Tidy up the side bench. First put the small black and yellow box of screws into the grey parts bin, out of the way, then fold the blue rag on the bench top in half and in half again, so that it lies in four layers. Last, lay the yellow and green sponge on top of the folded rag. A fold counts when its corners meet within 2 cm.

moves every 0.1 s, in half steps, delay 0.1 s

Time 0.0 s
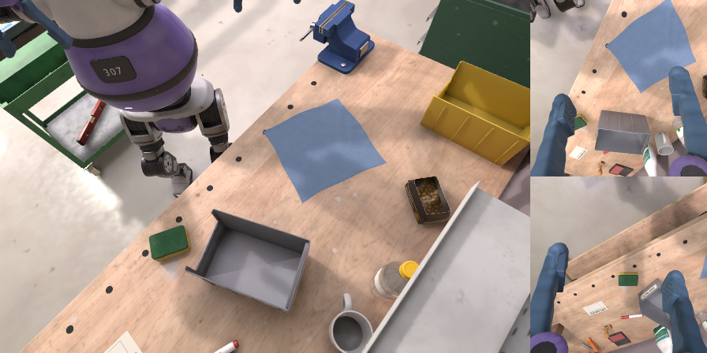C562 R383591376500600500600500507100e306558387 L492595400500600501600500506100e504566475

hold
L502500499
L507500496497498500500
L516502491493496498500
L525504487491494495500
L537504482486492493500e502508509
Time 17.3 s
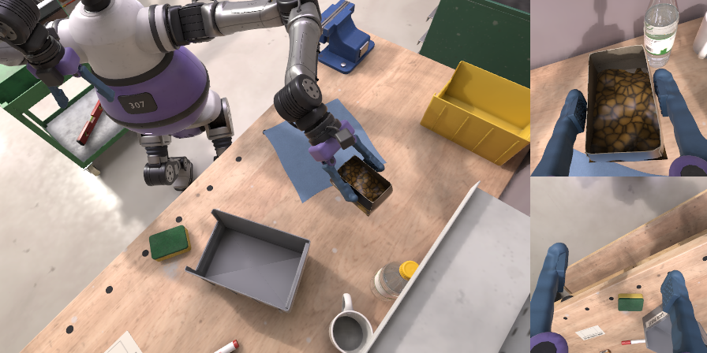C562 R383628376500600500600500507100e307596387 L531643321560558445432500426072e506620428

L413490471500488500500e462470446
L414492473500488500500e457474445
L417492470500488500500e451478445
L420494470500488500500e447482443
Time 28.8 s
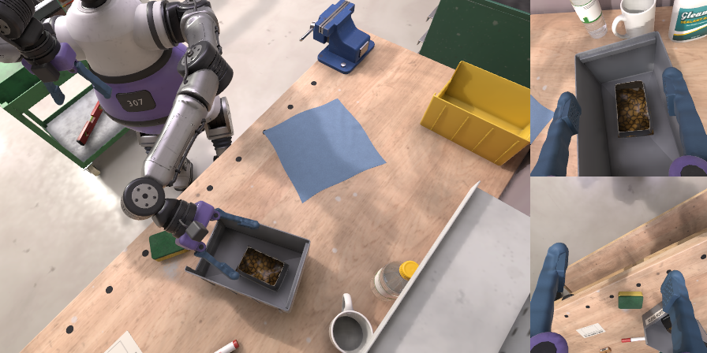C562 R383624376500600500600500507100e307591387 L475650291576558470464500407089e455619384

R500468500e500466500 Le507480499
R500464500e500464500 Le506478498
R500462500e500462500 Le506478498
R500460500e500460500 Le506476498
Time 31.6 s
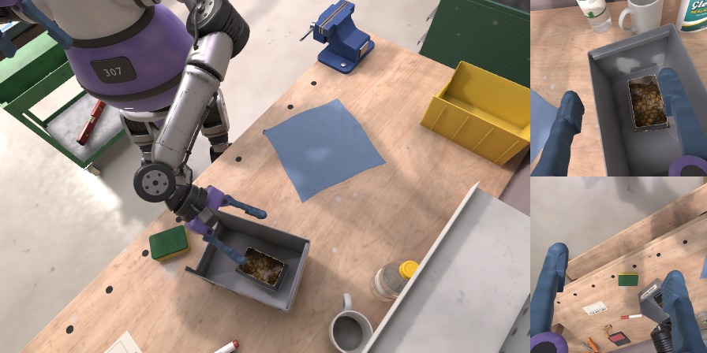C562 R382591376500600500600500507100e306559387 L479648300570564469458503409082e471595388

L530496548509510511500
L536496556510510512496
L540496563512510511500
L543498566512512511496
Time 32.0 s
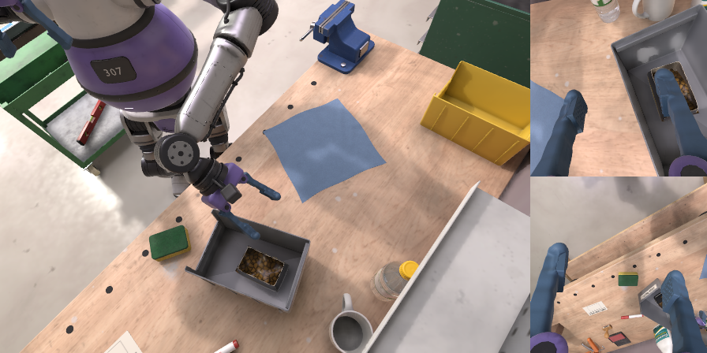C562 R382591376500600500600500507100e306559387 L487647312562572469450506414075e486591399

L547500568513514512500e569490570
L552502571514514514495e566494575
L554508577514514514500
L556512579516514516496
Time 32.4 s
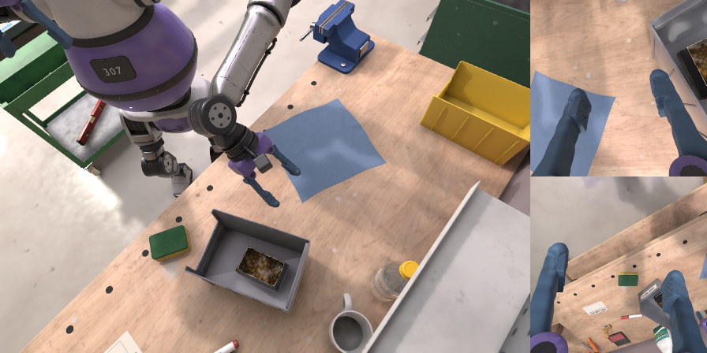C562 R382591376500600500600500507100e306558387 L498648328551580470440509420066e502591416

L559514576514514517500
L560514575514514517495
L561520579516514516500
L560526580516516516495
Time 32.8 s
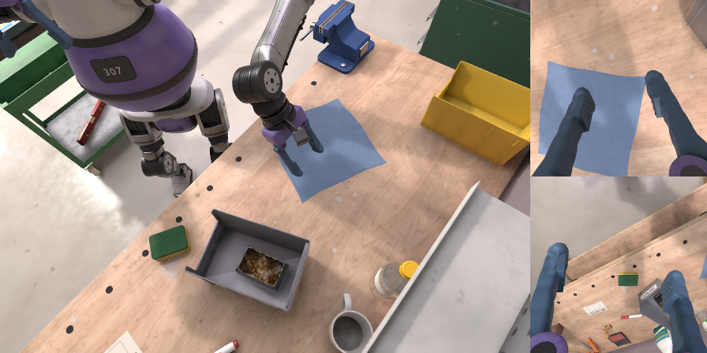C562 R382591376500600500600500507100e306558387 L512651345537589474430509429057e512597436

L560528580516516516500
L558528579514514514496
L555530574514514514500
L551532570516516516495
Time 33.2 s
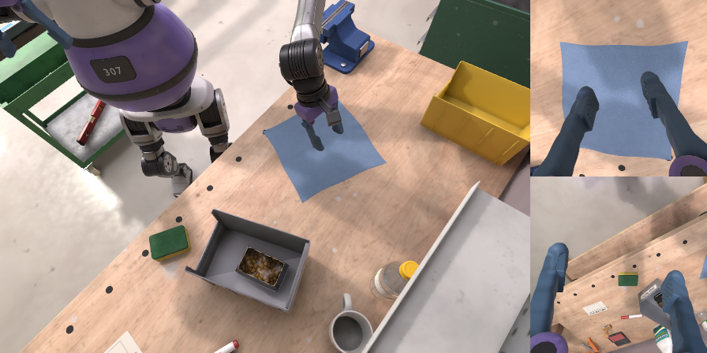C562 R382591376500600500600500507100e306558387 L525658363524595480421507439048e517604453

L548536564516516516500
L543538558514514514497
L540540550514514514500
L534540544513514512500
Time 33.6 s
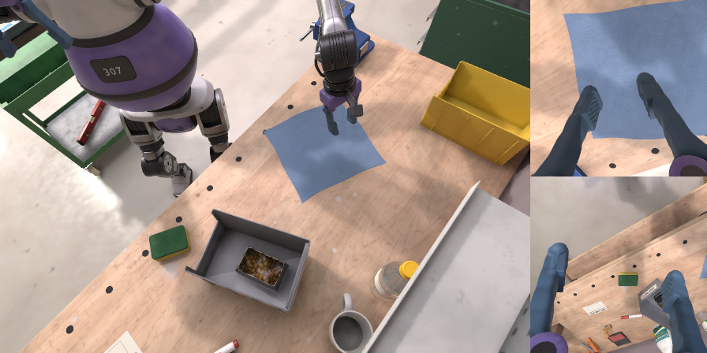C562 R382591376500600500600500507100e306558387 L535666376510599489414504449040e517608460

L529540538513514512500
L527538532512512511500
L523534528509510508500
L519534523505506506500
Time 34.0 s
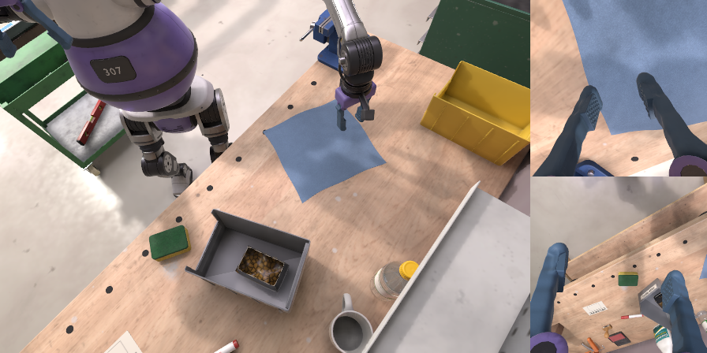C562 R383591376500600500600500507100e306558387 L541675383501600497409500458040e517609460

L516534516503502503500
L511534509
L505530506
L503526503
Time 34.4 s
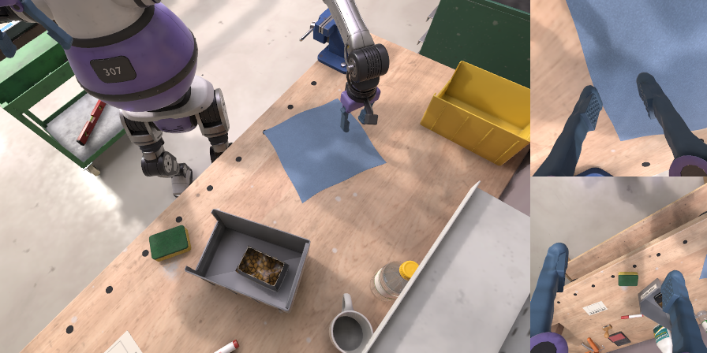C562 R382591376500600500600500507100e306558387 L543682386500600498409499459040e517609460

L501524502
L501518502
L500512500
L500508500
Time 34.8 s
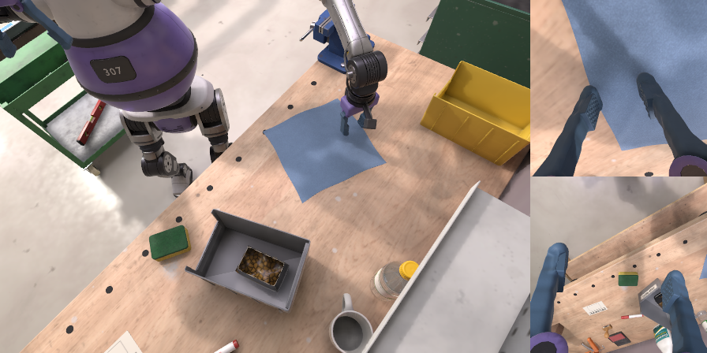C562 R382591376500600500600500507100e306558387 L544686386500600498409499459040e517609459

hold
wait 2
L501500502
L501504502
L500506500
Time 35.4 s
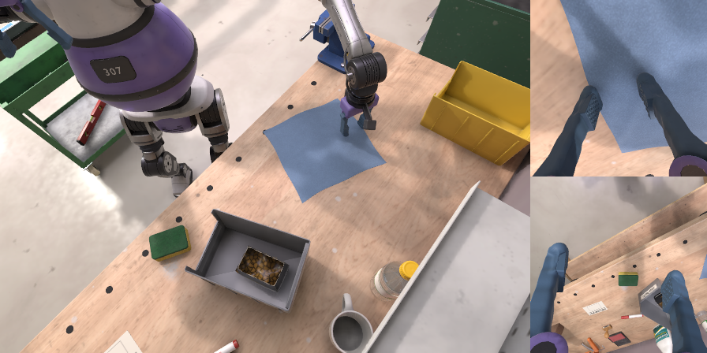C562 R382591376500600500600500507100e306558387 L544687386500600498409499459040e517609459

L500508500
L500508500
L498508501
L498508501
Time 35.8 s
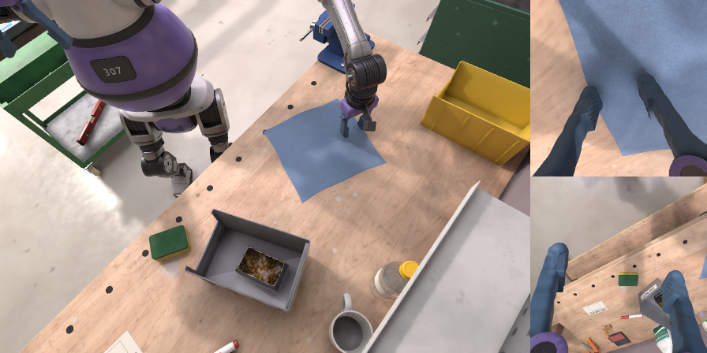C562 R382591376500600500600500507100e306558387 L544689386500600498409499459040e517609458

L500506500
L502506499
hold
L500506500
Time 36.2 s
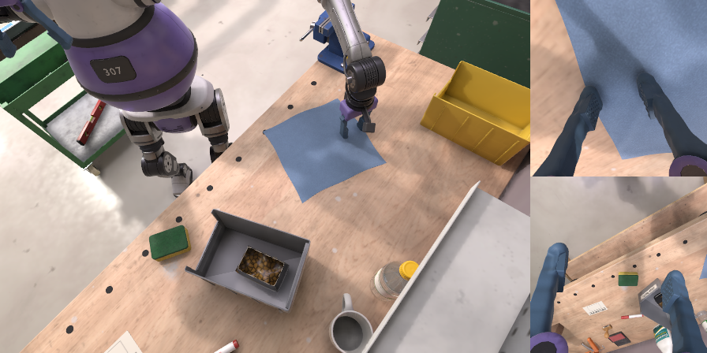C562 R382591376500600500600500507100e306558387 L544690386500600498409499459040e517609457

L500508500
L502508499
L500500500
L500500500
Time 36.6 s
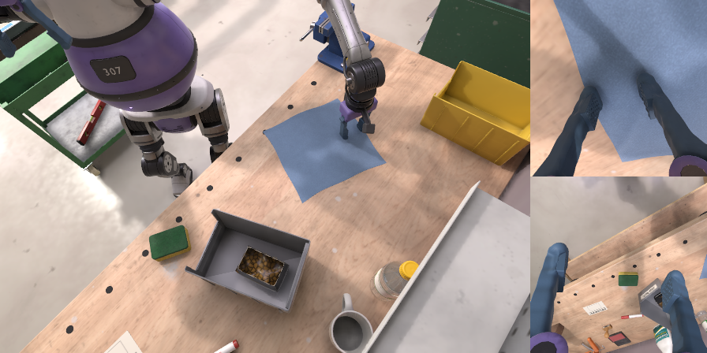C562 R382591377500600500600500507100e306558387 L544691386500600498409500459040e517609457

hold
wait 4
L500504500
hold
L500506500
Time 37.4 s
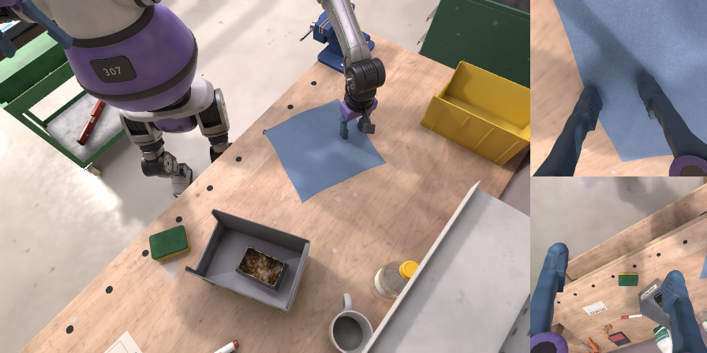C562 R382591376500600500600500507100e306558387 L544691386500600498409500459040e517609457

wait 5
L500508500
L500506500500500500495
L499506498
L497506500501500502492
L496506498
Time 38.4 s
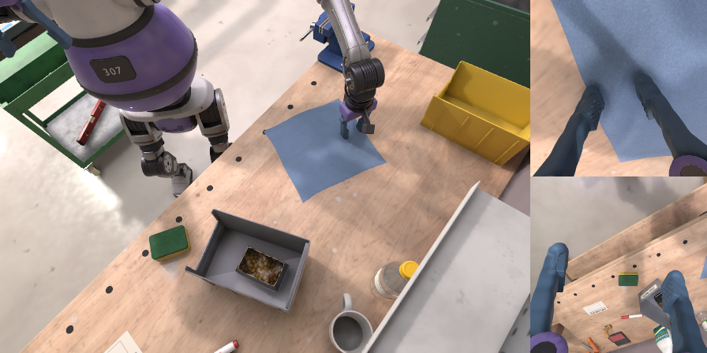C562 R382591376500600500600500507100e306558387 L543691386500600498409500459031e517609457

L496506498500500500497
L496506498
L496506498500500500496
L494506500
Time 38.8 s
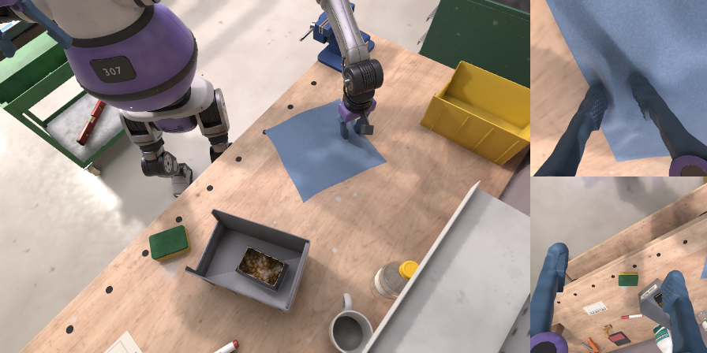C562 R382591376500600500600500507100e306558387 L543691385501600499409500459024e517609456

L494506500501500502496
L496506498
L496506498500500500496
L493506498
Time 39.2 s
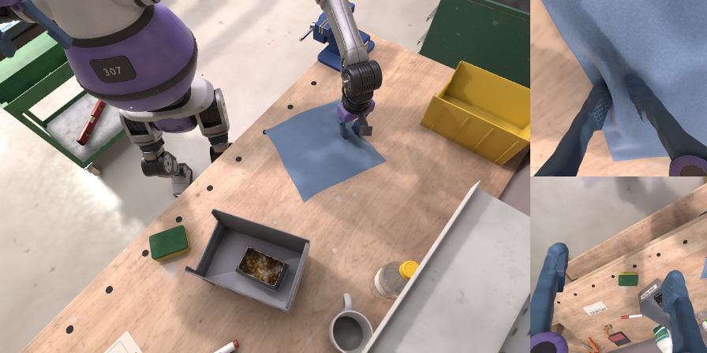C562 R382591376500600500600500507100e306558387 L542691385500600499409500459016e517609456

L494506500498500501496
L496506498
L496506498500500500497
L495506497
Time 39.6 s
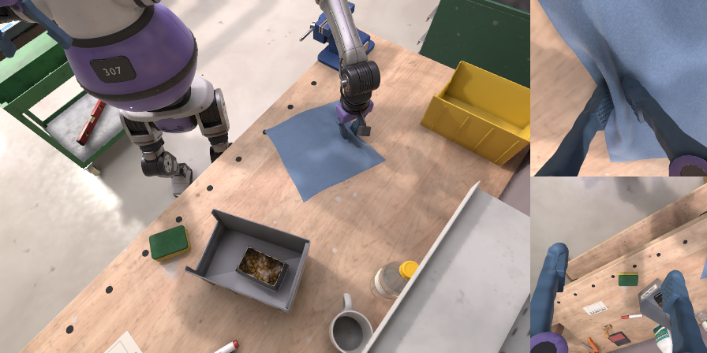C562 R382591376500600500600500507100e306558387 L541691385500600498409500459007e517609456

L495506497501500502497
L496506498
L494504500
L494506500
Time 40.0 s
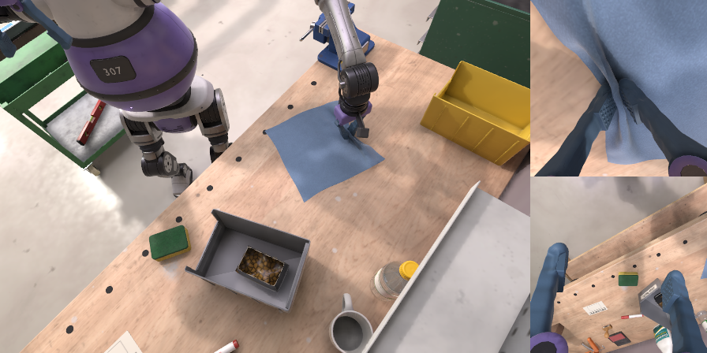C562 R382591376500600500600500507100e306558387 L540691384500600499409500459002e517609456

L496506498
hold
hold
hold
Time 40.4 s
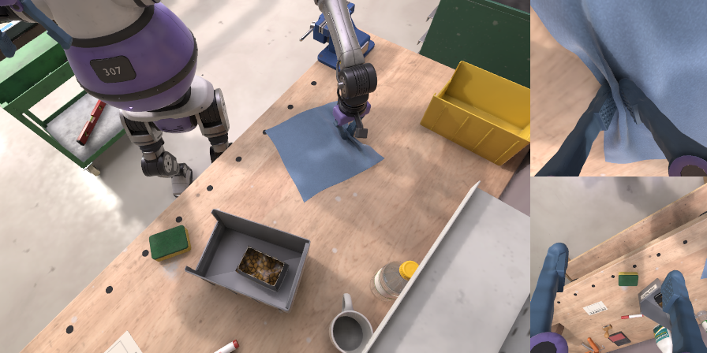C562 R382591376500600500600500507100e306558387 L539692384500600499409500459002e517609456

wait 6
L500500500500500500500
L497498500500500497500
L497492500500500494500
L497484500504500492500
L494480500505500491500
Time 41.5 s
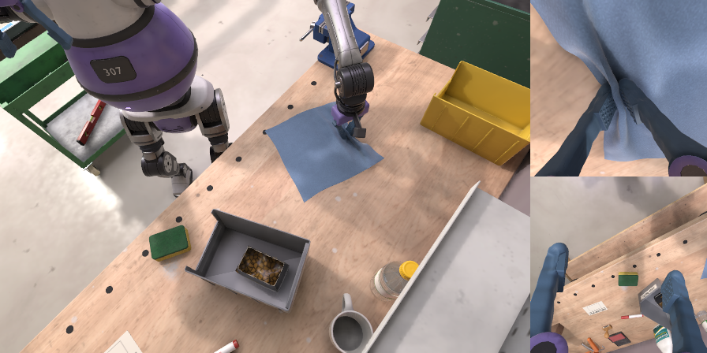C562 R382591376500600500600500507100e306558387 L539690384504600500409504459002e517609457

L491478495505500491500
L489480493507500489500
L486482493505500488500
L485482494505500488500
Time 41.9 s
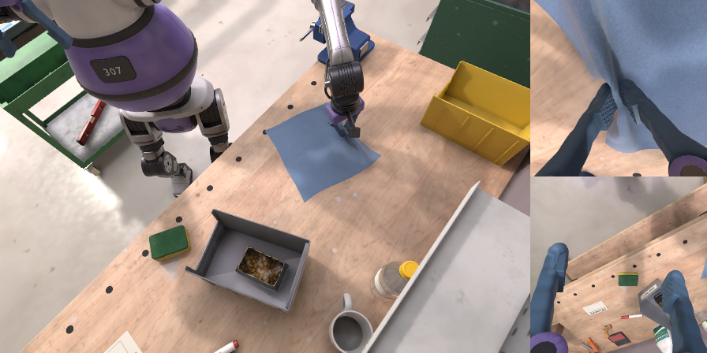C562 R382591376500600500600500507100e306558387 L536685383513599504410514459002e517609456

L486482493507500489500
L486486493505500491500
L488490495504500492500
L492494496503500495500
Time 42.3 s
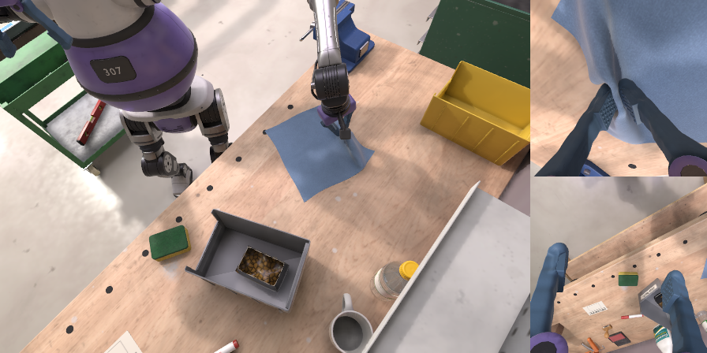C562 R382591376500600500600500507100e306558387 L533682382521598508411522460002e517608454

L495496497
L499500498502500499500
L500500500
hold
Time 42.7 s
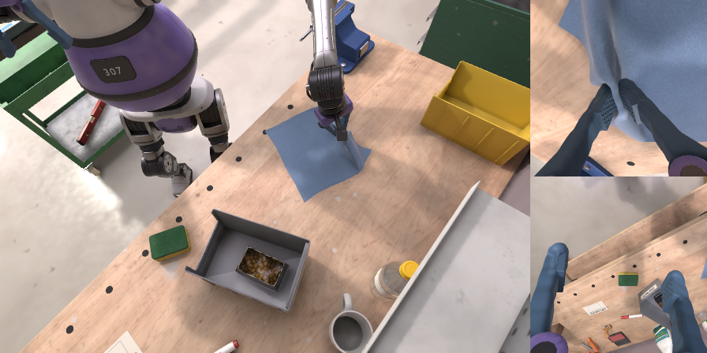C562 R382591376500600500600500507100e306558387 L533682381522597509411524460002e517608453

hold
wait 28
L499500498500500497500
L495502497500500494500
L491502495504500492500
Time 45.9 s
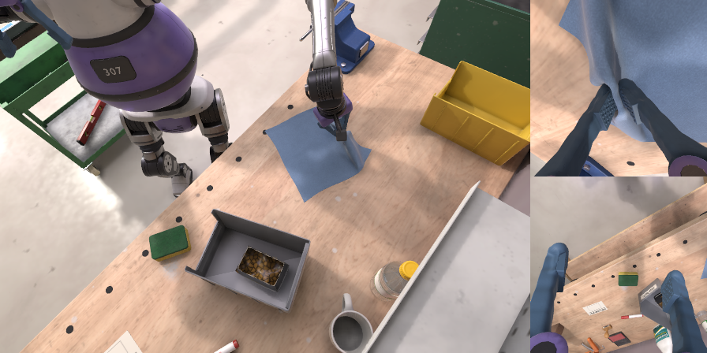C562 R382591376500600500600500507100e306558387 L532682381524597509412526460002e517608452

L488502495505500488500
L484502493507500484500
L481502493510500481500
L478500490510500478500
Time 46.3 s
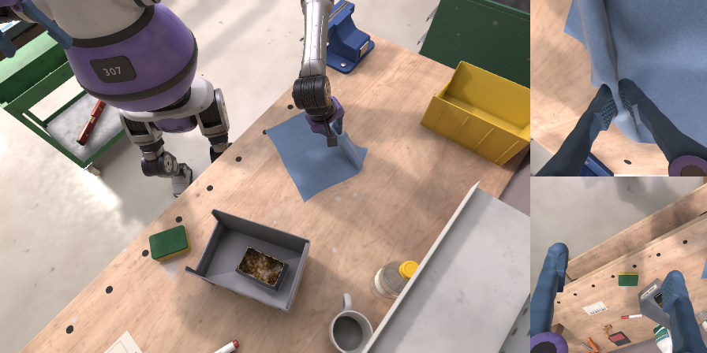C562 R382591376500600500600500507100e306558387 L528682379535592515416538462002e516607447

L477500491509500477500
L477502491509500477500
L477502491512500477500
L475500489512500477500e481490443
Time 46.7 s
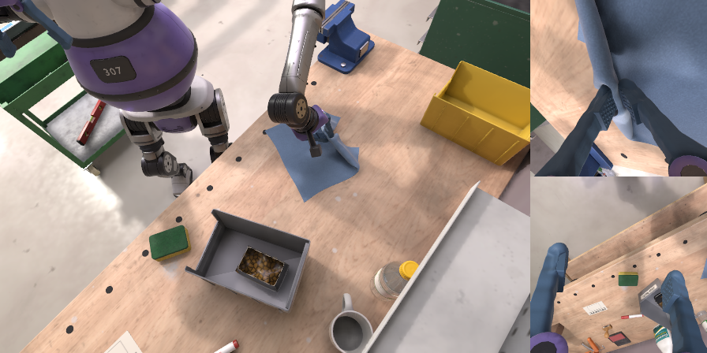C562 R382591376500600500600500507100e306558387 L523682377551583522424556466002e513606436

L477500488512500477500
L480498488510500478500
L479500491509500479500
L482500491507500484500
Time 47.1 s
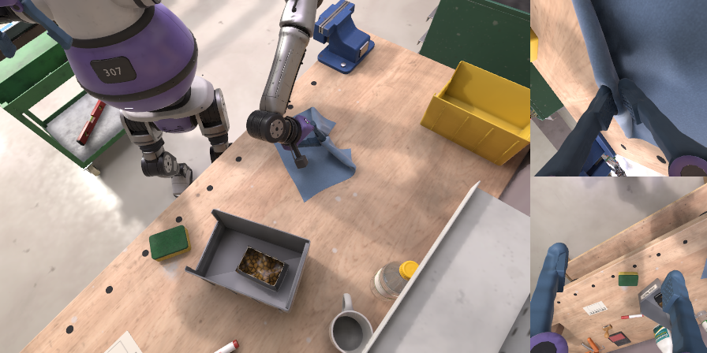C562 R382591376500600500600500507100e306559387 L518682375565571527435570471002e509605425

L485502492507500486500
L491502495505500491500
L495502497502500493500
hold
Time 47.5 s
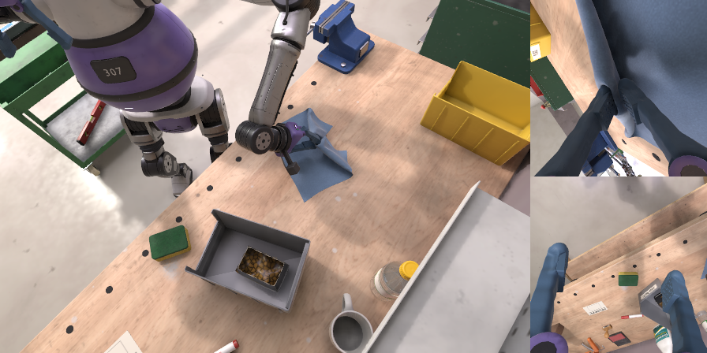C562 R382591376500600500600500507100e306559387 L516683373570565530441576473002e506606419

hold
hold
hold
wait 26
L500506500502500499500
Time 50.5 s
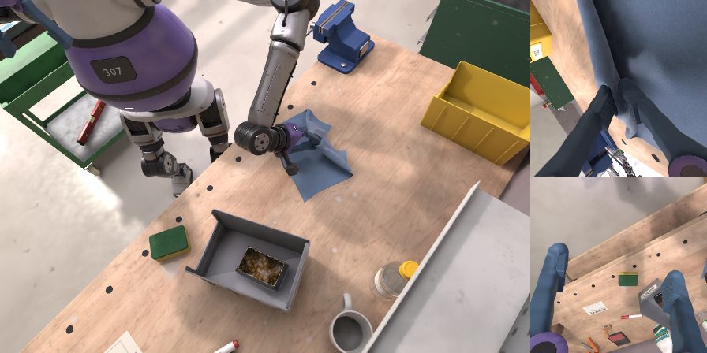C562 R382591376500600500600500507100e306559387 L516683373570565530441576473002e506606419

L500514500503500495500
L498516501502500493500
L498516501502500493500
L498516501503500495500
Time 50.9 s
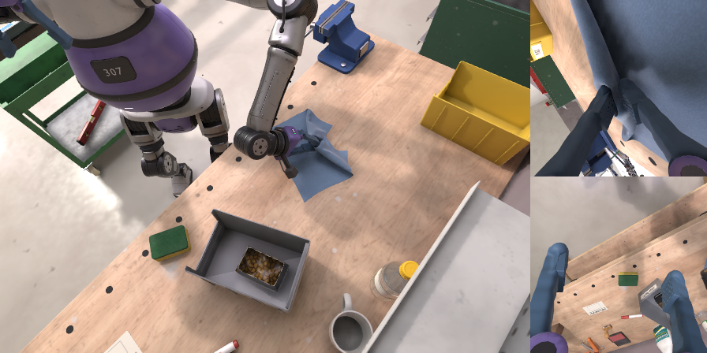C562 R382591376500600500600500507100e306559387 L515686373573561531445579475002e504608416

L497514500502500496500
L496512498502500496500
L497510497
L496506498502500499500
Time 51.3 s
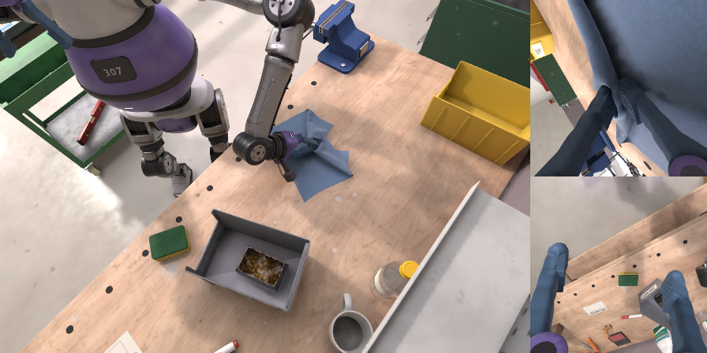C562 R382591376500600500600500507100e306559387 L515689373575558532447581476002e502610413

L496504498
L496502498
L496502498
L495500497
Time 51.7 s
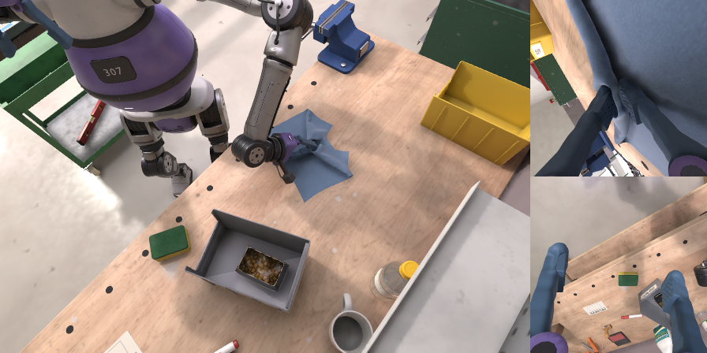C562 R382591376500600500600500507100e306559387 L514689373575558532447582476002e501610412

L493500498
L493500495
L492500494
L491500495
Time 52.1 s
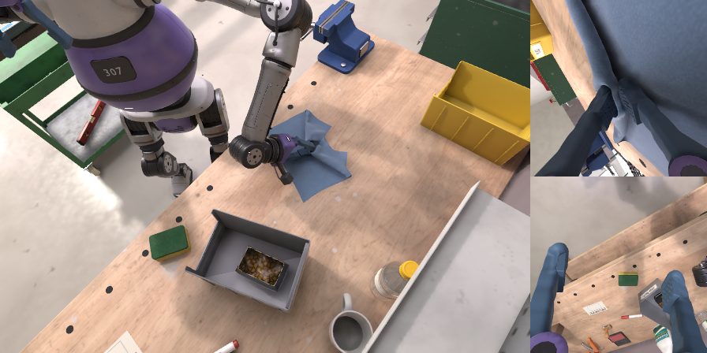C562 R382591376500600500600500507100e306559387 L512689372575558532447582477002e500610411

L492500496
L490502498
L489502496
L488500495
